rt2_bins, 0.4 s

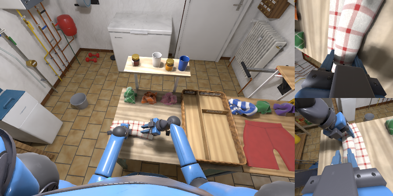R 418 65 123, 0 77 -64, 100 0 0, 23. L 440 186 33, 44 0 -90, -90 0 -44, 56. Base. Head 6 54. Camera 103 7 918, 58 6 -81, 10 -99 0

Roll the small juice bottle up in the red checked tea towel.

0 128 128 128 128 128 128 192 128 128 128 129 139 128 119 128 128 128 128 128
